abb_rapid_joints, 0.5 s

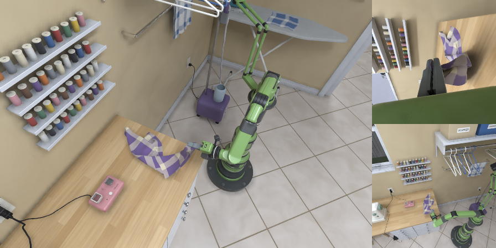R joints -41 68 73 -111 93 4, 541 163 930, 66 -71 -24, -39 -5 -92, 2. Camera 816 718 1866, -26 -56 -78, -94 35 6
MoveAbsJ [-40.6,67.7,73.4,-110.8,92.7,3.6], vmax, fine, tool0;
g_MoveTo 1.6;

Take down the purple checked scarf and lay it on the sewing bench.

MoveAbsJ [-43.6,65.1,83.4,-103.1,75.9,0.5], vmax, fine, tool0;
g_MoveTo 0.0;
